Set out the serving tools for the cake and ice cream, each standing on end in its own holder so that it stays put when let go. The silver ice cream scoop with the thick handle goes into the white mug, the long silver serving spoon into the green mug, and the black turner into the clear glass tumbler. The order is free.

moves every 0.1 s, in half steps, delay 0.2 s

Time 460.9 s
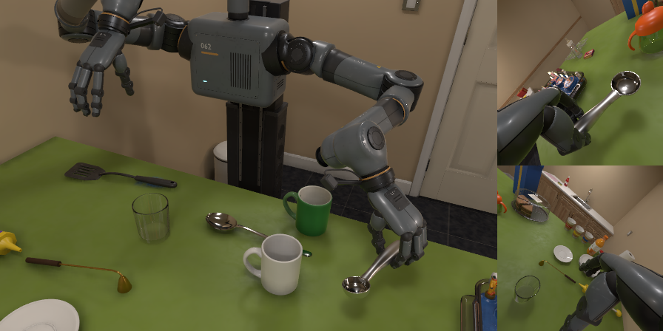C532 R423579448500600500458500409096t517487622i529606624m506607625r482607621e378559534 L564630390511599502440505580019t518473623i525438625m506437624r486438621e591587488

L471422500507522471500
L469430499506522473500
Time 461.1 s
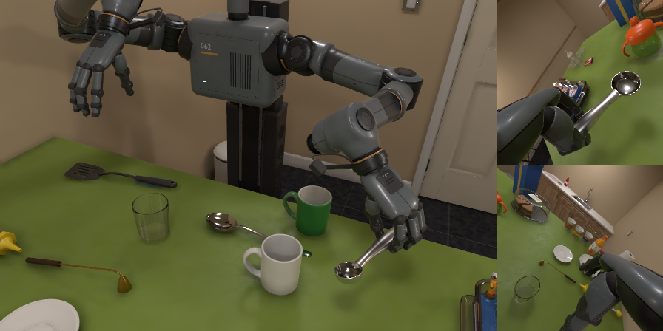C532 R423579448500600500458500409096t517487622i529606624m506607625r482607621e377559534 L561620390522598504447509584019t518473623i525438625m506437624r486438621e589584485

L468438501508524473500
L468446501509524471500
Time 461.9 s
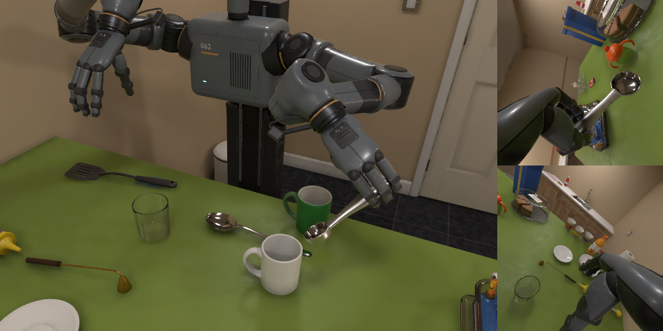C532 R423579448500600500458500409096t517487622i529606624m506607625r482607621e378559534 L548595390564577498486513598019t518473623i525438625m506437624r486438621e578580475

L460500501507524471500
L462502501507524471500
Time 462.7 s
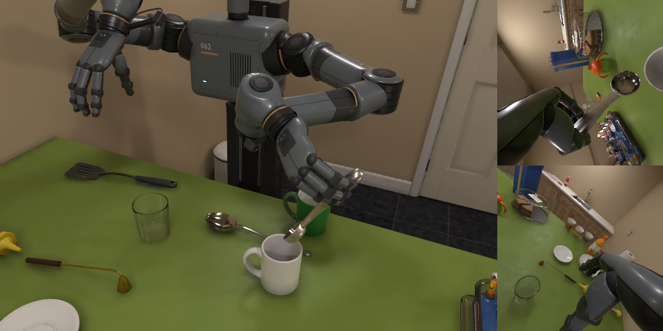C532 R423579448500600500458500409096t517487622i529606624m506607625r482607621e377559534 L533594389586547481520501598019t518472623i525438625m506437624r486438621e572581470

hold
hold
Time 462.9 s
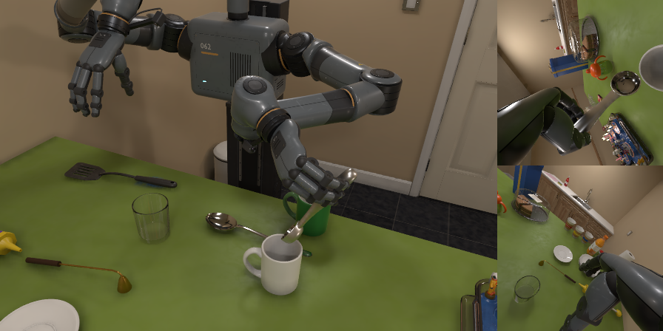C532 R423579448500600500458500409096t517487622i529606624m506607625r482607621e378559534 L531594389587543478525499597019t518473623i525438625m506437624r486438621e571581470

L500508500502502494500
L496520501506504487500e498496499
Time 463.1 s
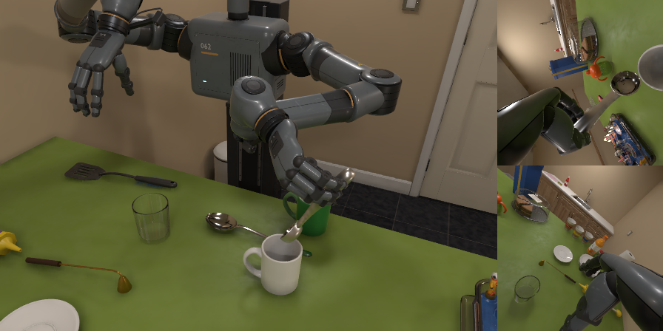C532 R423579448500600500458500409096t517487622i529606624m506607625r482607621e378559534 L531594389588542477526498597019t518473623i525438625m506437624r486438621e571581470

L491534503506506485500e493504496
L489542503506504487500e492516498
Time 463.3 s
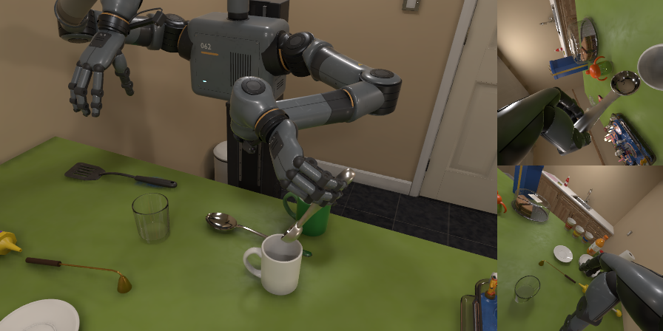C532 R423579448500600500458500409096t517487622i529606624m506607625r482607621e377559534 L531595389588541477526497596019t518472623i525438625m506437624r486438621e571581470

L488550505504502493500e492520498
L486550506e492518498
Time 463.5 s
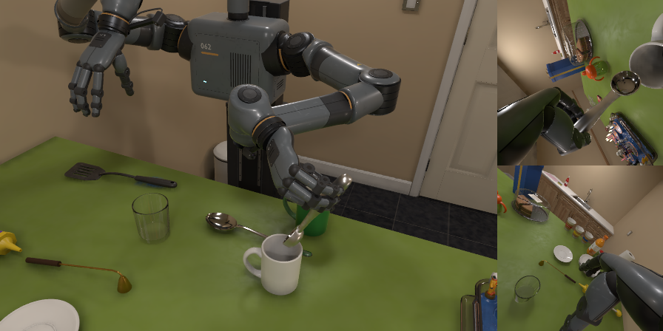C532 R423579448500600500458500409096t517487622i529606624m506607625r482607621e377559534 L530598389590536476528493596019t518472623i525438625m506437624r486438621e570581469

L483550508
L484548506
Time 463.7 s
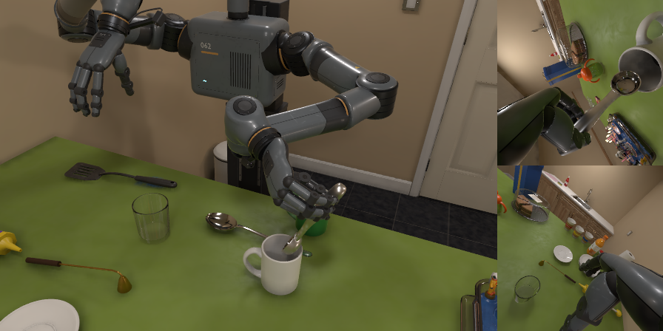C532 R423579448500600500458500409096t517487622i529606624m506607625r482607621e377559534 L529603389591534476529491595019t518472623i525438625m506437624r486438621e569583469

L486548506
L486546506
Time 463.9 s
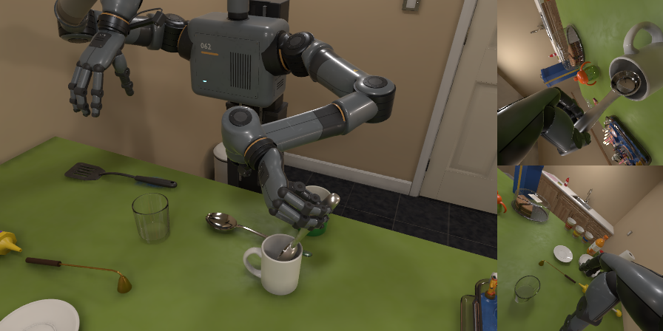C532 R423579448500600500458500409096t517487622i529606624m506607625r482607621e377559534 L527609390591534476529491595019t518472623i525438625m506437624r486438621e568585469

L488538505
L491530503
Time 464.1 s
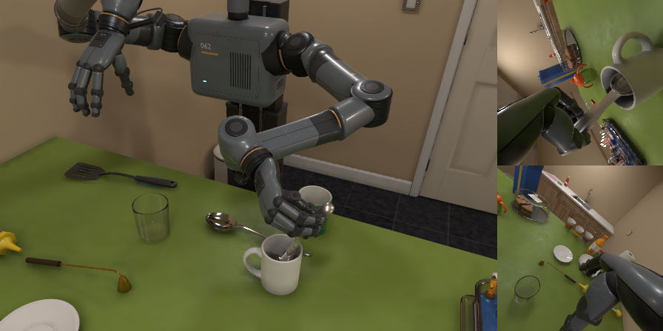C532 R423579448500600500458500409096t517487622i529606624m506607625r482607621e377559534 L525614390591534476529491595019t518472623i525438625m506437624r486438621e567588468

L494524505
L494518505
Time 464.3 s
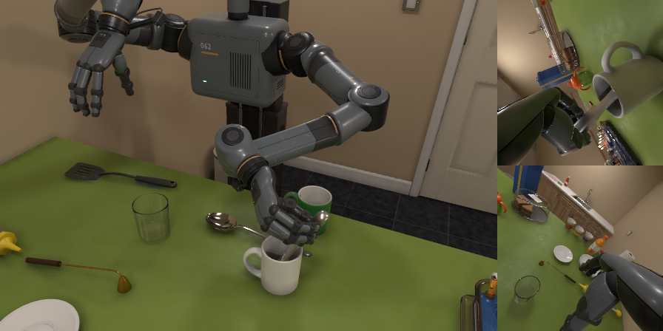C532 R423579448500600500458500409096t517487622i529606624m506607625r482607621e377559534 L524619391591534476529491595019t518472623i525438625m506437624r486438621e566590468

hold
Lt501469488r500506497
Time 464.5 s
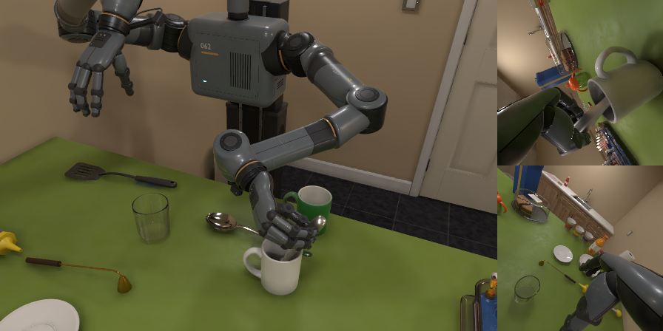C532 R423579448500600500458500409096t517487622i529606624m506607625r482607621e377559534 L523621391591534476529491595019t518472623i525438625m506437624r486438621e565591468

L500500500
hold
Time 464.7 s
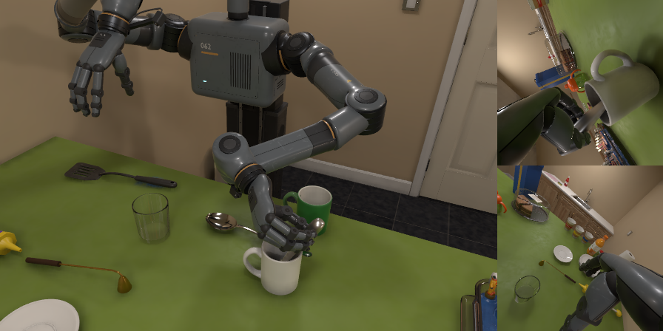C532 R423579448500600500458500409096t517487622i529606624m506607625r482607621e377559534 L523623392591534476529491595019t518472623i525438625m506437624r486438621e565592468

Lt501476492i499515494m500505498r500504499
Lt500492498i500505498m500502499r500502500
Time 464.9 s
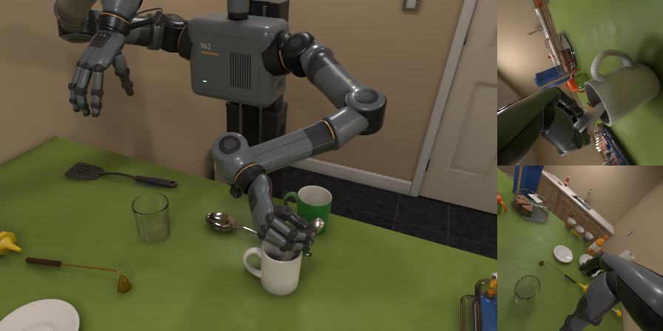C532 R423579448500600500458500409096t517487622i529606624m506607625r482607621e377559534 L523623391591534476529491595019t517472623i525438625m506437624r486438621e565592468

Lt500501500i500499500m500499500r500500501
Lt500501500i500499500m500499500r500499500
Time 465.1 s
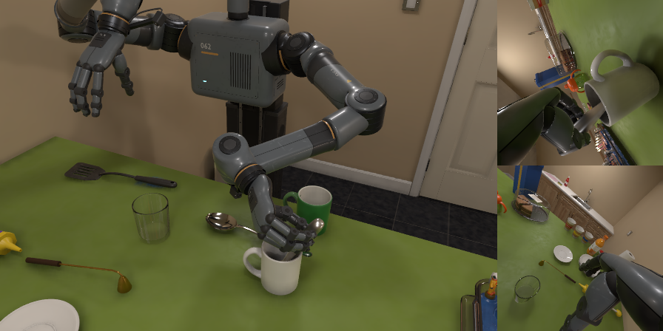C532 R423579448500600500458500409096t517487622i529606624m506607625r482607621e377559534 L523623391591534476529491595019t517473623i525438625m506437624r486438621e565592468

Lt500501500i500498500m500498500r500498500
Lt500501500i500498500m500497500r500497499
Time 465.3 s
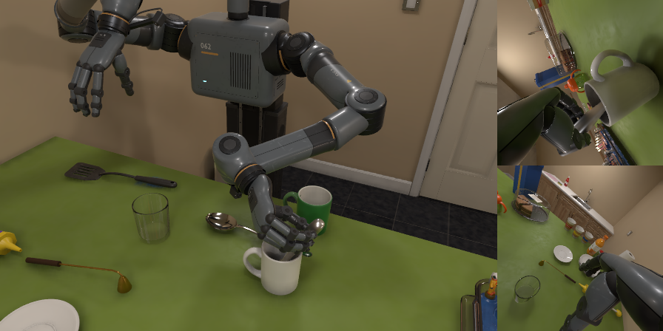C532 R423579448500600500458500409096t517487622i529606624m506607625r482607621e377559534 L523623391591534476529491595022t517474624i525437625m506436624r486437621e565592468

Lt500505500i501493500m500494500r499493500
Lt500506500i501491500m500493500r499491500
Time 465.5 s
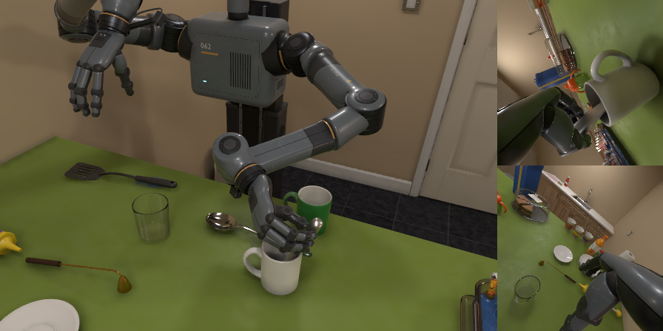C532 R423579448500600500458500409096t517487622i529606624m506607625r482607621e377559534 L523623391591534476529491595024t517475624i525435625m506435624r486436621e565592468

Lt500504500i501494500
Lt500501500
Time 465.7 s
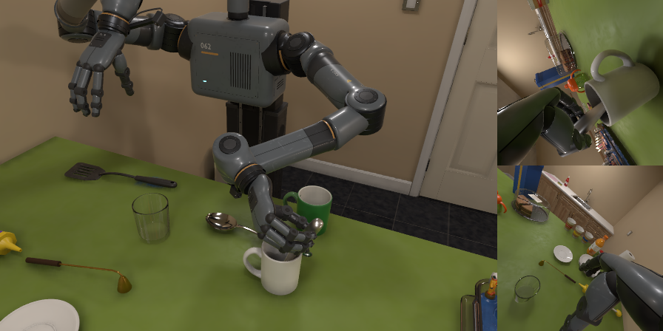C532 R423579448500600500458500409096t517487622i529606624m506607625r482607621e377559534 L523623391591534476529491595028t517477624i525433625m506432624r486434621e565592468

hold
hold
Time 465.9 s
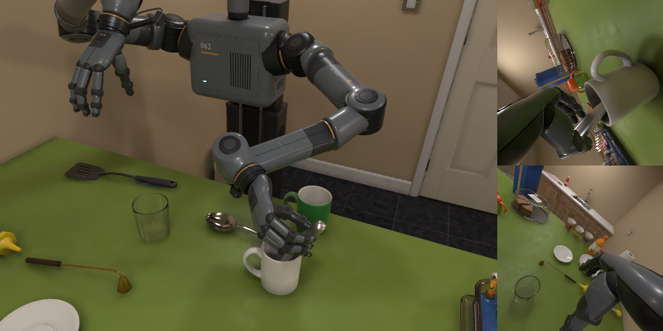C532 R423579448500600500458500409096t517487622i529606624m506607625r482607621e377559534 L523623391591534476529491595036t517480624i526427625m506428624r485428621e565592468

hold
L479488506t500503500i500496500m500496500r500496500
L458478515
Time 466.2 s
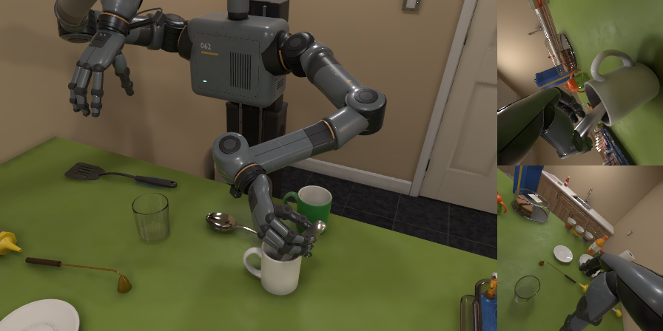C532 R423579448500600500458500409096t517487622i529606624m506607625r482607621e377559534 L523623391591534476529491595037t517480624i526427625m506427624r485427621e565592468

L445472523505498506500t500503500
L445474532511498514500
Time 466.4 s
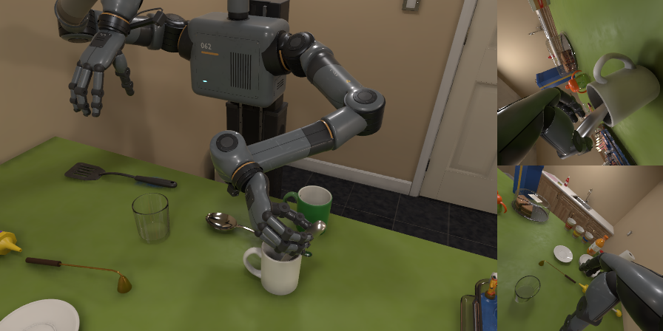C532 R423579448500600500458500409096t517487622i529606624m506607625r482607621e377559534 L520621392591534476529491595040t517481624i526425625m506425624r485425621e564592468

L463484535515496521500e487494494
L483498537519496528500t500496500i500504500m500502500r500503500e508498502
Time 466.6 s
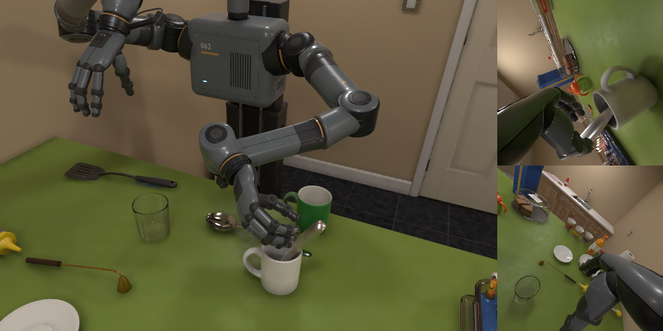C532 R423579448500600500458500409096t517487622i529606624m506607625r482607621e377559534 L514618395590538477528490595043t517483624i526423625m506423624r485423621e560593466

L494504536520494531500t500494500i499506500m500505500r500505500
L495508536522494532500i499506500r500505500
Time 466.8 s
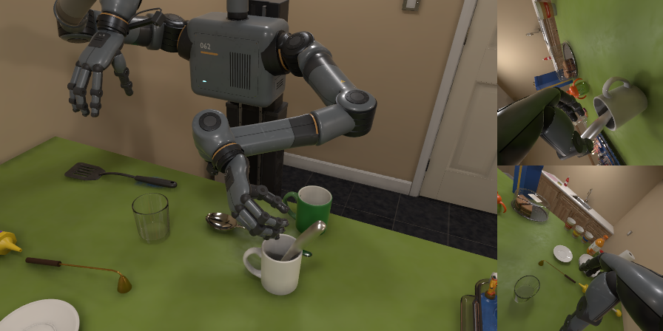C532 R422579448500600500458500409096t517487622i529606624m506607625r482607621e377559534 L510617399586547481528486595044t517483624i526423625m506423624r485423621e558592465

L496506534520494531500t500496500i500505499m500505500r500505500
L494506534520494531500m500501500
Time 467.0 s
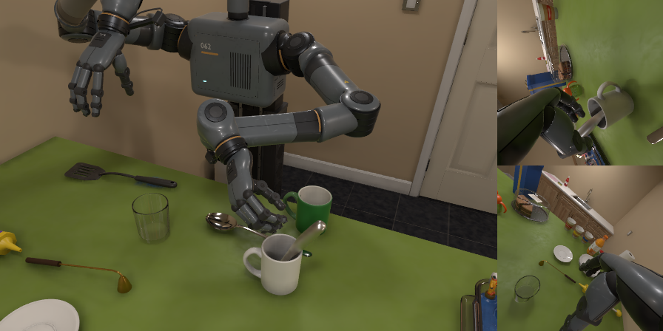C532 R423579448500600500458500409096t517487622i529606624m506607625r482607621e377559534 L509619403580558487528483594036t517479624i526428625m506426624r485426621e560593466

L494506536522494532500t500492499i500506499m500501500
L495506536522496532500t500499499i500500501r500501500e528496512
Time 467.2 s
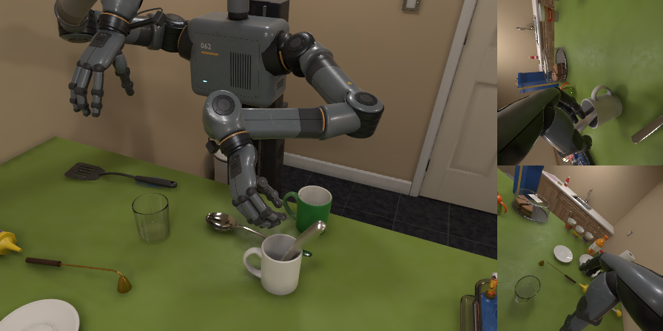C532 R423579448500600500458500409096t517487622i529606624m506607625r482607621e378559534 L509620407573568493529479594031t517477624i526431625m506429624r485429621e562594467

L496506534520496531500t500494499i500503500m500503500e534482512
L496506534520494531500t500503500i500498500m500502500e534476512
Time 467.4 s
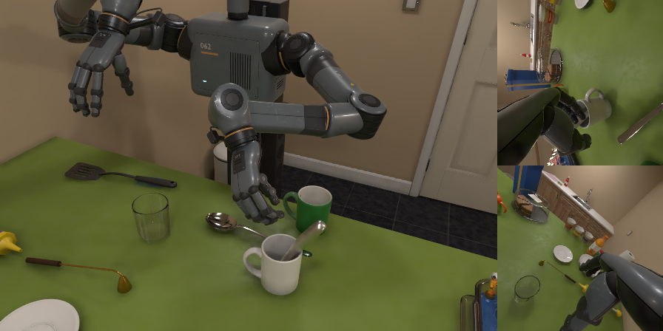C532 R423579448500600500458500409096t517487622i529606624m506607625r482607621e377559534 L507621411564577500530475592026t517473623i525433624m506429624r485430621e564596469

L496508534520494531500e539482518
L496508534522494532500e537494522
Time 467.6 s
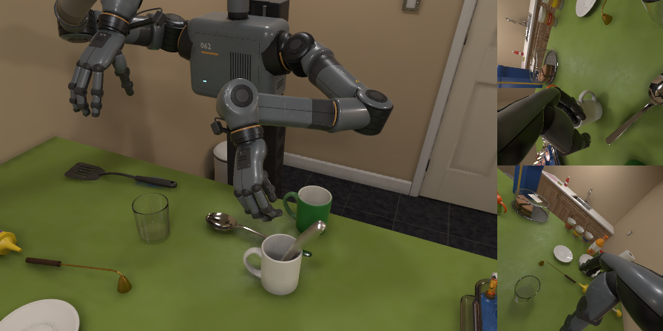C532 R423579448500600500458500409096t517487622i529606624m506607625r482607621e377559534 L507622415555583507531472591024t517472623i525433625m506431624r485431621e568594470

L496512534522494532500e533504522
L497516532520494531500
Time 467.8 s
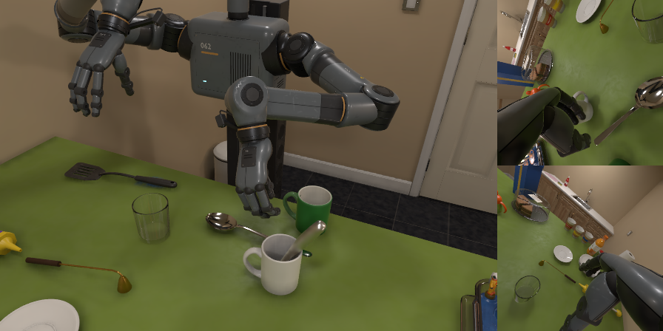C532 R423579448500600500458500409096t517487622i529606624m506607625r482607621e377559534 L506623419544588515533469589027t517475623i525432624m506431624r485431621e572591472

L498532529518494530500
L498548522517496526500
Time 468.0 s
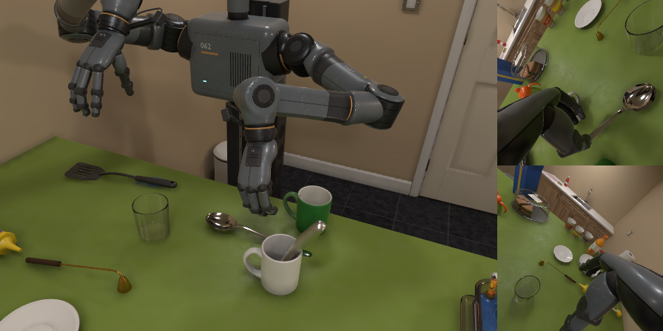C532 R423579448500600500458500409096t517487622i529606624m506607625r482607621e377559534 L505625423533592523535466587028t517476623i525431624m506431624r485431621e575592474

L498552512513496519500
L499544502507498511500
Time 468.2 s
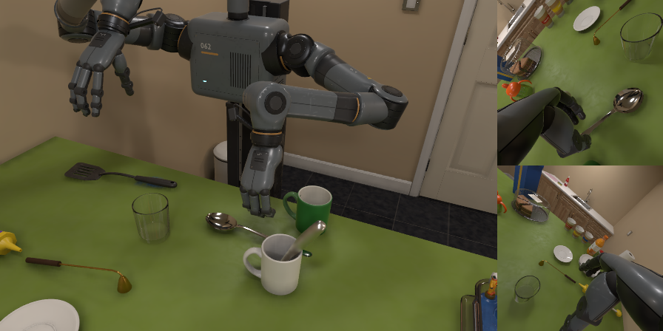C532 R423579448500600500458500409096t517487622i529606624m506607625r482607621e377559534 L504629426522593529537464586028t517476623i525431624m506431624r485431621e579594478

L500526500
L500510500
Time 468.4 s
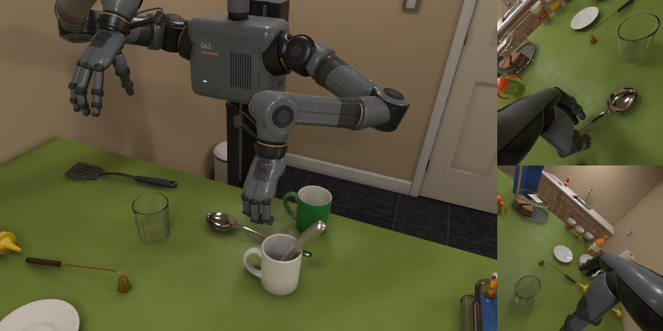C532 R423579448500600500458500409096t517487622i529606624m506607625r482607621e377559534 L504635428516593534539463584028t517476623i525431624m506431624r485431621e581596480

hold
hold
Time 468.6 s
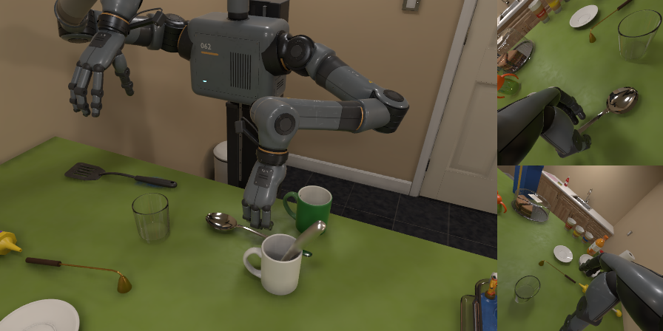C532 R423579448500600500458500409096t517487622i529606624m506607625r482607621e377559534 L504637427516593534539462584028t517476623i525431624m506431624r485431621e582597481

L501522498
L501544496
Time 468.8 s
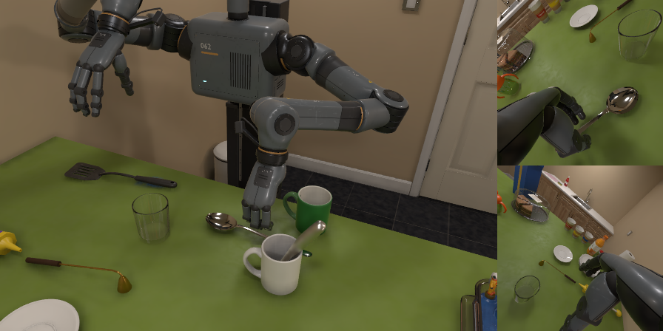C532 R423579448500600500458500409096t517487622i529606624m506607625r482607621e377559534 L504637427516593534539462584028t517476623i525431624m506431624r485431621e582597481

L501554498
L501550498
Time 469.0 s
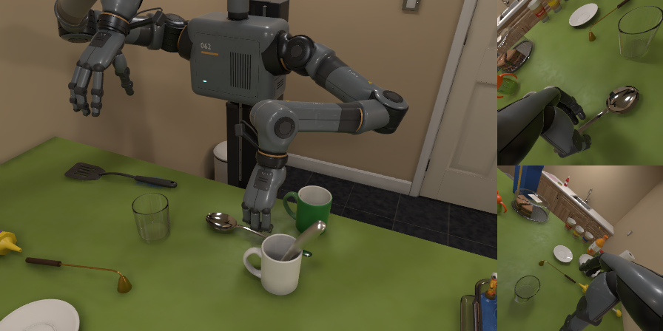C532 R423579448500600500458500409096t517487622i529606624m506607625r482607621e377559534 L504640427516593534539462584028t517476623i525431624m506431624r485431621e582598481

L500538500
L499526502
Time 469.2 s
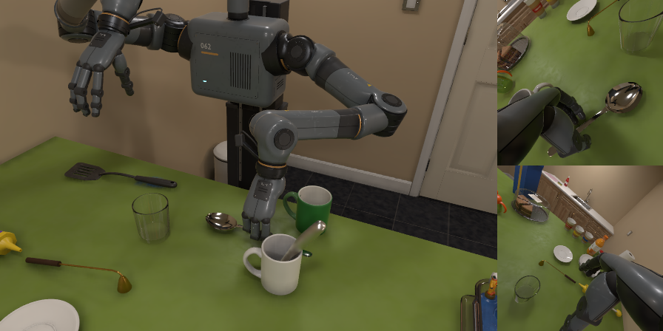C532 R423579448500600500458500409096t517487622i529606624m506607625r482607621e377559534 L504646427516593534539462584028t517476623i525431624m506431624r485431621e581600482

L500512500
hold
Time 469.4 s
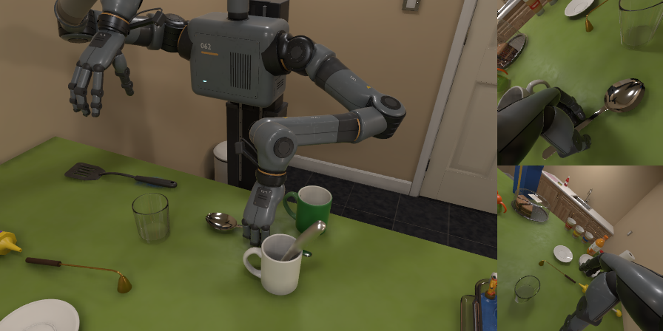C532 R423579448500600500458500409096t517487622i529606624m506607625r482607621e377559534 L504650427516593534539462584028t517476623i525431624m506431624r485431621e581602482

hold
hold
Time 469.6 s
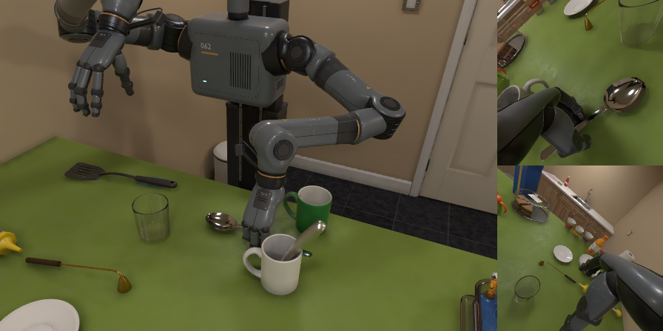C532 R423579448500600500458500409096t517487622i529606624m506607625r482607621e377559534 L504651427516593534539463584028t517476623i525431624m506431624r485431621e581603483

L500502500
L500504500
L500504500
hold
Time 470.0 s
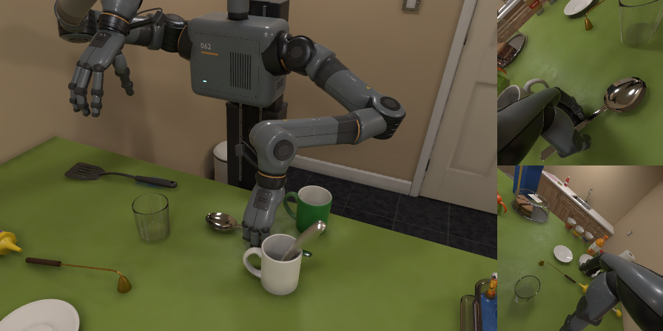C532 R423579448500600500458500409096t517487622i529606624m506607625r482607621e377559534 L504651427516593534539463584028t517476623i525431624m506431624r485431621e581603483

hold
L501504502i500499500
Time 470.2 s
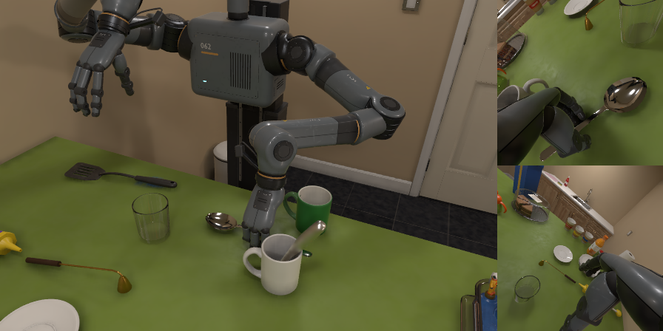C532 R423579448500600500458500409096t517487622i529606624m506607625r482607621e377559534 L504651427516593534539463584028t517476623i525432624m506431624r485431621e581603483

L501506502t500499500i500501500m500502500r500503500
Lt500496500i500503500m500504500r500505500
Li500502501m500504501r500505500
Li500502501m500504501r500505500
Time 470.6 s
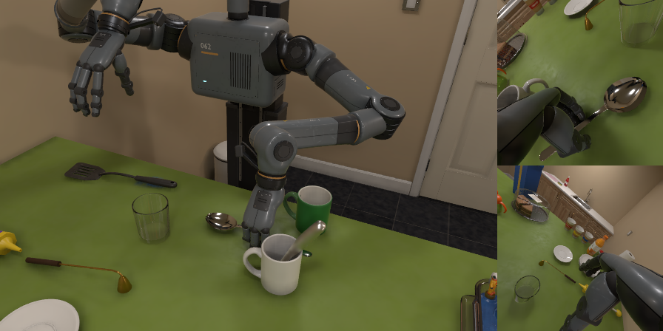C532 R423579448500600500458500409096t517487622i529606624m506607625r482607621e377559534 L504651427516593533539463584027t517476623i525433624m506432624r485431621e581603483

Lt500497501i500503501m500505500r500505500
Li500504500m500506499r500505500
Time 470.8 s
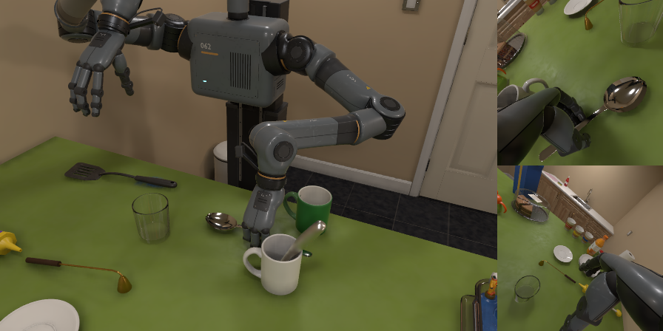C532 R423579448500600500458500409096t517487622i529606624m506607625r482607621e377559534 L504651427516593534539463584021t517473623i525435624m506435624r486435621e581603483

Lt500496500i500505500m500506499r500505500
Lt500494500i500505500m500505500r500505500
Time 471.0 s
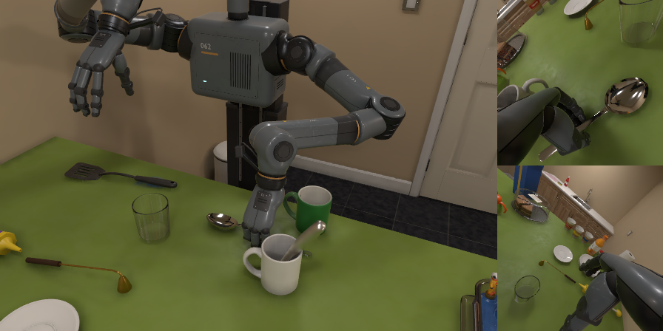C532 R423579448500600500458500409096t517487622i529606624m506607625r482607621e377559534 L504651427516593534539463584018t517472623i525437625m506437625r486438621e581603483

L500500500i500504500m500504500r500505500
Lt499500500i500505500m500504500r500501500
